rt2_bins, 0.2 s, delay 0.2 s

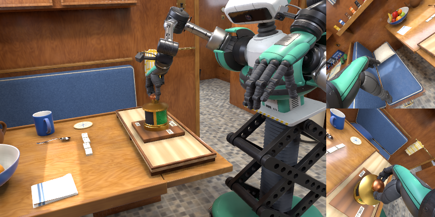R 494 -154 180, 0 1 -100, 11 -99 -1, 37, tips 16 20 124, 24 71 126, 6 71 125, -10 42 56, -22 41 51. L 410 400 301, 0 0 -100, -100 0 0, 96, tips 15 12 123, 21 -106 124, 4 -106 125, -13 -107 122, -28 -104 102. Base. Camera 807 832 471, -31 -89 -32, -94 35 -5

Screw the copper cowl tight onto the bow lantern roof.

0 128 128 128 128 129 117 150 128 125 128 128 130 128 128 130 128 128 128 128 128 128 128 128 128 128 128 128 128 0 128 128 128 128 128 128 128 128 128 128 128 128 128 128 128 128 128 128
